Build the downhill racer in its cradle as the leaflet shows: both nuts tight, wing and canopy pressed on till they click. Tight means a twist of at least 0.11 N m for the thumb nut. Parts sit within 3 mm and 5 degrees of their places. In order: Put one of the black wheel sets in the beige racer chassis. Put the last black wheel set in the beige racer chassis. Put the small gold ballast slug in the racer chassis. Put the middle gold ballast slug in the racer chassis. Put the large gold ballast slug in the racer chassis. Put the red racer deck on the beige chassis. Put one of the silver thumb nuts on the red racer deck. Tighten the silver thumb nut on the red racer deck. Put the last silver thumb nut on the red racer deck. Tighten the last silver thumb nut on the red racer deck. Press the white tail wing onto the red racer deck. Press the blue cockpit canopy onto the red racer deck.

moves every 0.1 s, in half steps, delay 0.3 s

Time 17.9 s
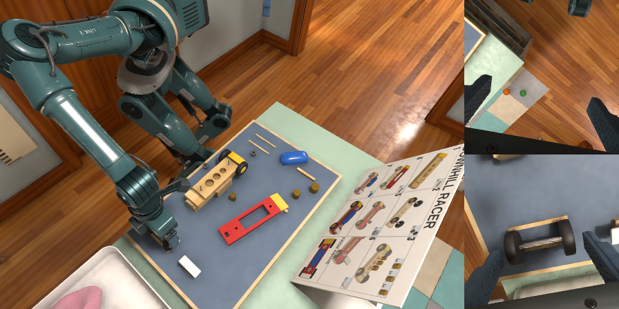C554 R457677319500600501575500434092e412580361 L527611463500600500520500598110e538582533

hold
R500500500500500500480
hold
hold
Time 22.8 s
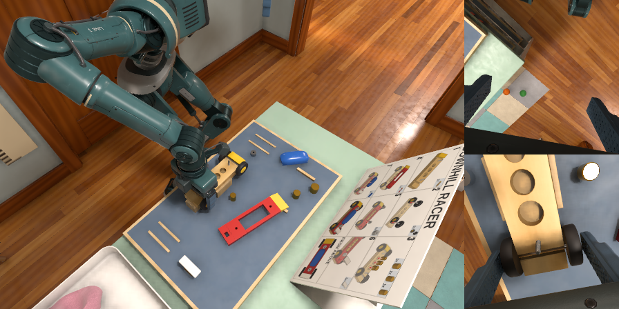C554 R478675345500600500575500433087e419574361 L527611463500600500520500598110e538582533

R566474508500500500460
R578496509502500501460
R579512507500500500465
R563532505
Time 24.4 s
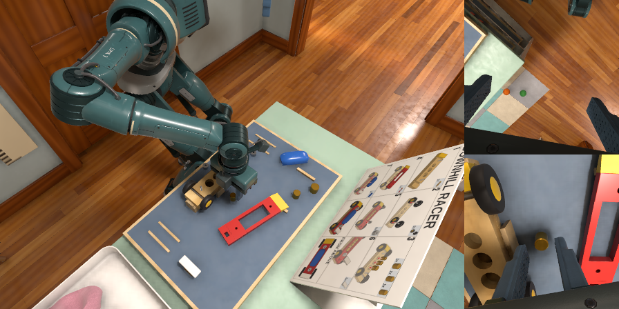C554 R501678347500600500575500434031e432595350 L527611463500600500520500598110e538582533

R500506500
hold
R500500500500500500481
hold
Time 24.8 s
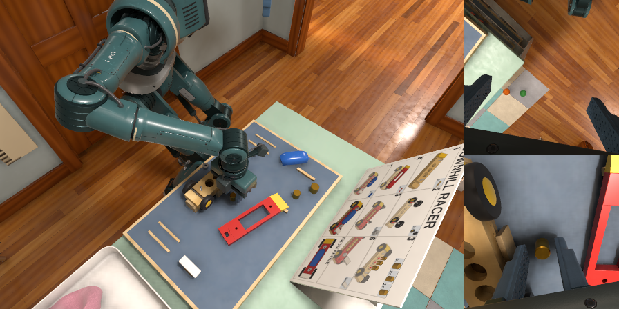C554 R501682347500600500575500433031e432598350 L527611463500600500520500598110e538582533

hold
hold
hold
hold
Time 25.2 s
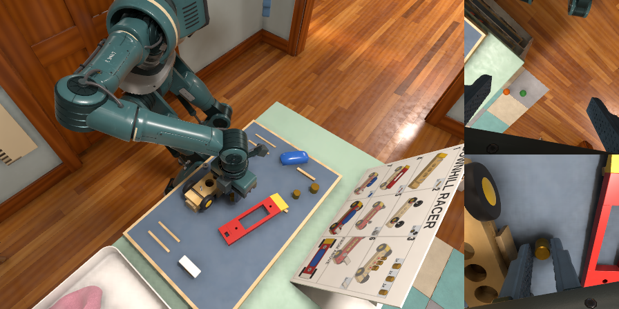C554 R501682347500600500575500433017e432598350 L527611463500600500520500598110e538582533

R500500500500500500495
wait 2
R500476500
R498448499
R497426503
R494418513
R486436536
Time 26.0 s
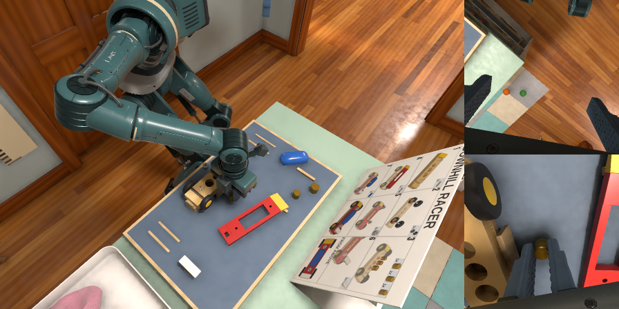C554 R501678347500600500575500433016e431593351 L527611463500600500520500598110e538582533

R478462558
R474490567
R475510564
R480528542
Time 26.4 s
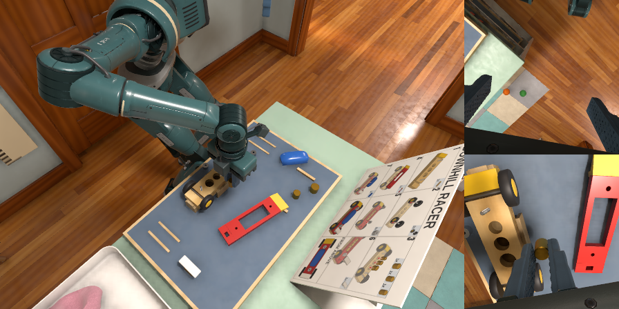C554 R499664352500600500575500433016e428582355 L527611463500600500520500598110e538582533

R490536520
R498528506
R500514500
hold
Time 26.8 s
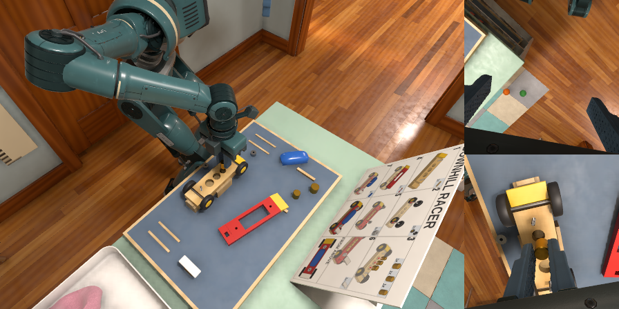C554 R494667363500600500575500433016e427580356 L527611463500600500520500598110e538582533

R500502500
hold
hold
hold
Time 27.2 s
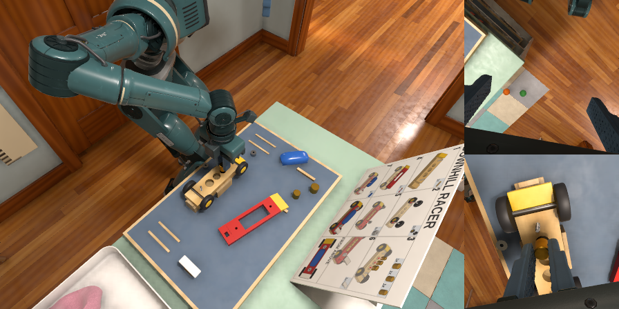C554 R494670363500600500575500433016e427581355 L527611463500600500520500598110e538582533

R501500498
R501504498
R498508499
R498510499
R501510498
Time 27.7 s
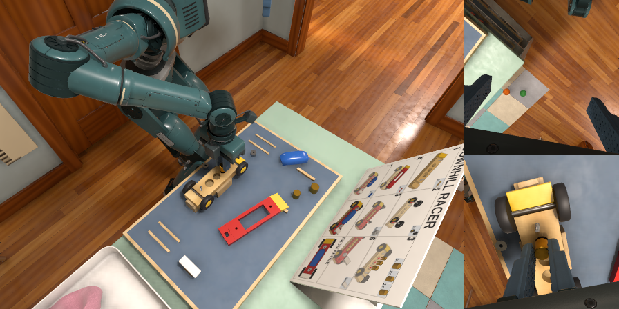C554 R494670363500600500575500433016e428582355 L527611463500600500520500598110e538582533

hold
hold
hold
R500508500
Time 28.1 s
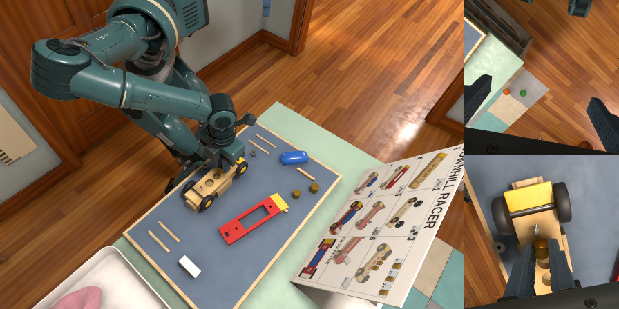C554 R494672363500600500575500433016e428583355 L527611463500600500520500598110e538582533

R500516500
hold
R502504501500500500515
R502500501500500500510
R500500500
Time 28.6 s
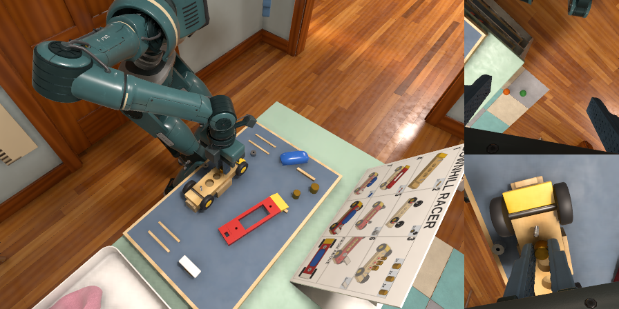C554 R494674363500600500575500433016e428584354 L527611463500600500520500598110e538582533

hold
R500496500
R500476500
R502454499500500500508e492470512
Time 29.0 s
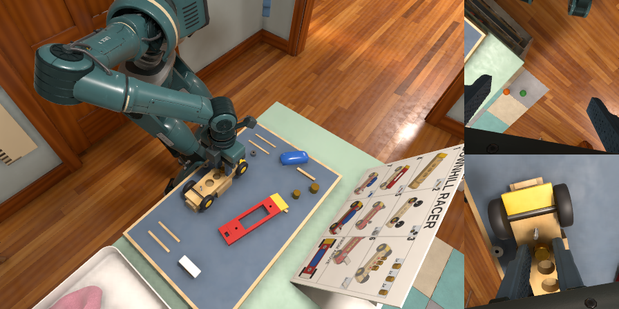C554 R495674363500600500575500433026e429584354 L527611463500600500520500598110e538582533

R516448496e500480508
R532454490
R549474486
R564492484
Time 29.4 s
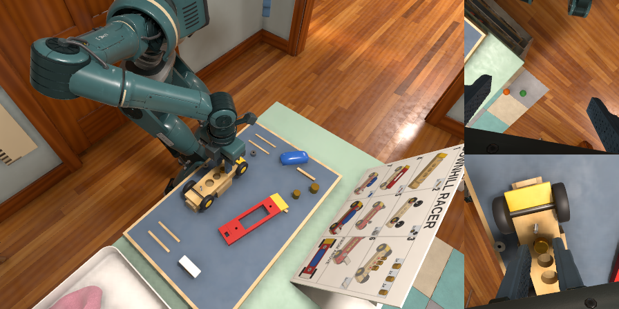C554 R495668363500600500575500433034e428580356 L527611463500600500520500598110e538582533

R570502479e559516487
R571502476e577470506
R576498479e585458515
R585498477
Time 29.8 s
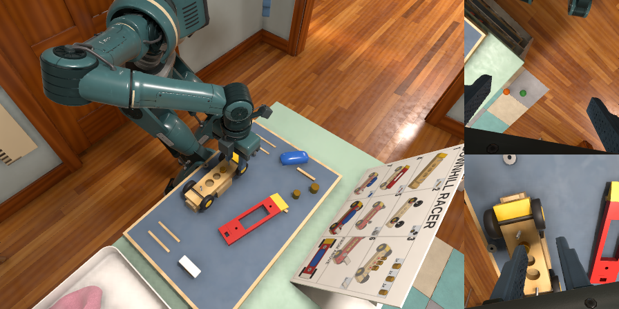C554 R506663360500600501575501433034e437586352 L527611463500600500520500598110e538582533

R592500473
R597502472
R594506474
R578528480
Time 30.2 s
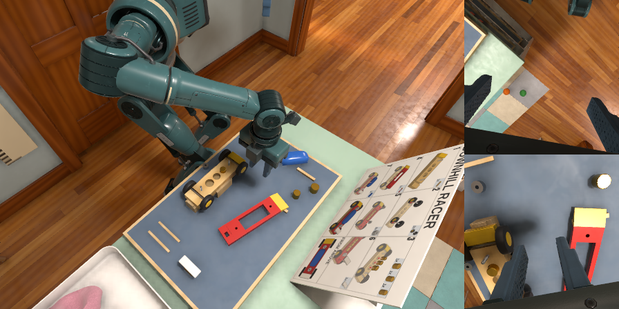C554 R523663354499600501574501433034e457580356 L527611463500600500520500598110e538582533

R560550483
R536556489
R518550495
R507530498
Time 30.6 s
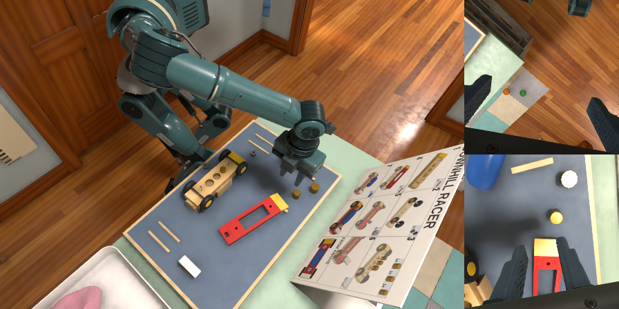C554 R541668349499600501574501433034e475584360 L527611463500600500520500598110e538582533

hold
R500500500
hold
R500502500
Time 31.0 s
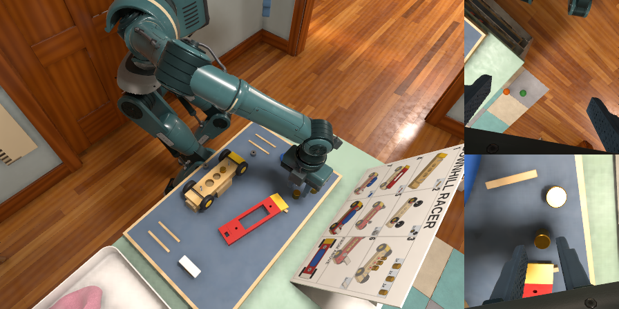C554 R544676348500600501575501433034e479587361 L527611463500600500520500598110e538582533

R500510500
R500520500
R500524500
R500522500
